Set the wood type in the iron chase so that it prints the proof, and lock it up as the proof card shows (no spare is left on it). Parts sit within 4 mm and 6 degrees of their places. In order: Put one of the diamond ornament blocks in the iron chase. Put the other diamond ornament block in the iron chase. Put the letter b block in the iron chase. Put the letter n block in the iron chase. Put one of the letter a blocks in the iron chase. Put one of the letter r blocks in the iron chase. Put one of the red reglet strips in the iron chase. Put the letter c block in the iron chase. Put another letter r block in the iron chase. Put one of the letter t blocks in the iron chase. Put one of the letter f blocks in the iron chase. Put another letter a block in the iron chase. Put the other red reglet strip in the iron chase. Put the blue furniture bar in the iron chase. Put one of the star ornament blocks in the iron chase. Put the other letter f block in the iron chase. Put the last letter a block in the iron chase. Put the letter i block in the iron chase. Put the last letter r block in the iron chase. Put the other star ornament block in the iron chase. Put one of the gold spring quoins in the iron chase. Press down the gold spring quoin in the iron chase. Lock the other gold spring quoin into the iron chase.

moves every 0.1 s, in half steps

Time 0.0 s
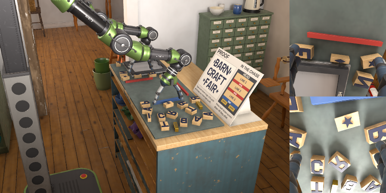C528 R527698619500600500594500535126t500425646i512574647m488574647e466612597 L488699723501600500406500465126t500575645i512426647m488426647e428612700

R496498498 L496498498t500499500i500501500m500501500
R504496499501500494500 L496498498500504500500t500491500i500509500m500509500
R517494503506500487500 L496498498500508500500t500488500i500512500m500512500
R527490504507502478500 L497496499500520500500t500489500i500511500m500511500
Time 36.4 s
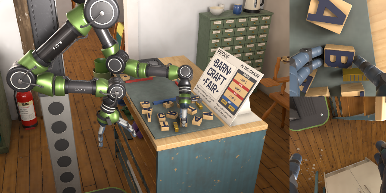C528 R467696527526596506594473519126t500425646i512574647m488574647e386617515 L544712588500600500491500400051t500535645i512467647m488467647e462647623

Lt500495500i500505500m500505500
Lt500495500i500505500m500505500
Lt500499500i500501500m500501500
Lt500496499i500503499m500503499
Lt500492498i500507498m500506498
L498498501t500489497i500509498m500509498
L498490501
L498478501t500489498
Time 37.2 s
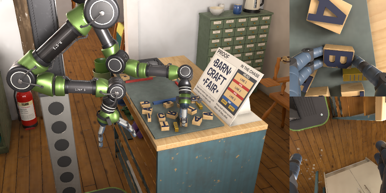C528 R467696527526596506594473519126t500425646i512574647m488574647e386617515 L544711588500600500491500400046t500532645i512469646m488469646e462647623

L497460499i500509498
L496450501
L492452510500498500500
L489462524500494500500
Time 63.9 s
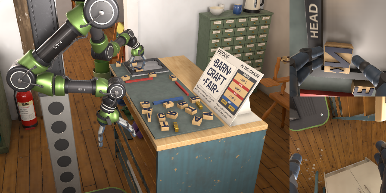C528 R467695527527596505594473519126t500425646i512574647m488574647e386617515 L483708751499600500595501532052t500535645i512466646m488466646e438648664

hold
hold
L499496498
L499490496
L498478494
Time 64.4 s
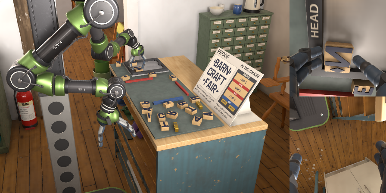C528 R467695527527596505594473519126t500425646i512574647m488574647e386617515 L483707751499600500595501532054t500536645i512465646m488465646e437648664

L499462496t500501500
L500454493500502500500
L504458488503508498500
L509468477505520497500
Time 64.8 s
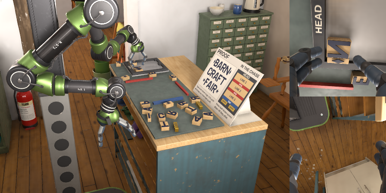C528 R467695527527596505594473519126t500425646i512574647m488574647e386617515 L483700750500600501596500530054t500536645i512465646m488465646e437648663

L518474462507534496500
L528476444509552496500
L535478422512572497500
L540476409515586497500
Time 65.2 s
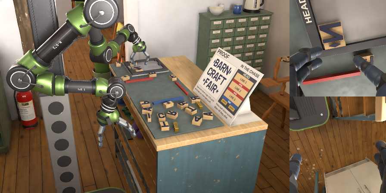C528 R467695527527596505594473519126t500425646i512574647m488574647e386617515 L487697742503600506600497504055t500536645i512465646m488465646e436650658

L543476398518594498500
L546474395519598497500
L551476395524598496500
L551478395526598495500
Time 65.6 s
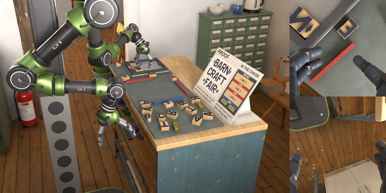C528 R467695527527596505594473519126t500425646i512574647m488574647e386617515 L496692723511598516582500443055t500536645i512465646m488465646e435652650

L552480394528598496500
L551484395531596496500
L551486395534596494500
L549488396539594494500
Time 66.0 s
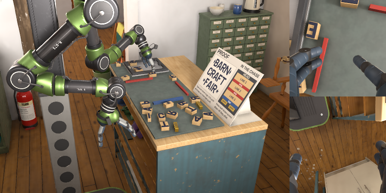C528 R467695527526596505594473519126t500425646i512574647m488574647e386617515 L505689706525593525539514409055t500536645i512465646m488465646e434654642

L549488396542594491500
L546490395544592490500
L545490394545590492500
L545490394546588494500
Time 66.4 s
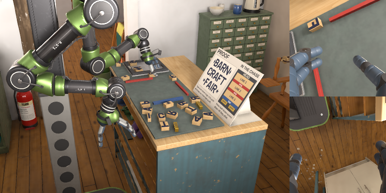C528 R467695527526596505594473519126t500425646i512574647m488574647e386617515 L513688690543585530495535406055t500536645i512465646m488465646e428654634

L545492394546586496500
L544494397545586499500
L544496399543584503500
L545496401542584506500
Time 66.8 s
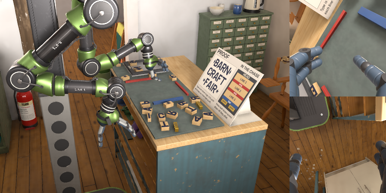C528 R467695527527596505594473519126t500425646i512574647m488574647e386617515 L522686670559577525449559438055t500536645i512465646m488465646e424655630

L546498403542582509500
L546498403541582511500
L548498402544582512500
L549500400544582512500
